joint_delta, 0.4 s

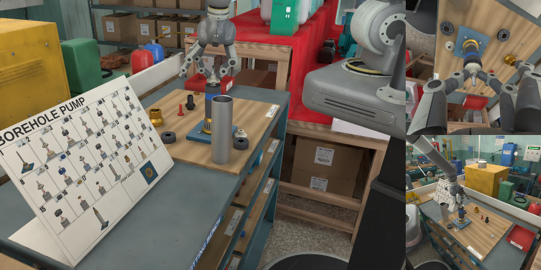R joints -44 14 -22 127 -16 39 -23, 479 146 239, 16 -8 -98, 75 65 7, 15, tips 0 -20 175, 30 97 175, 0 18 177, -30 97 176. Torso joints 880. Base. Camera -238 860 546, 65 -60 -47, -68 -73 0

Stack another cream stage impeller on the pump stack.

R506518505507515469505485t500504499i500500500m500494498r500500500 B500500500
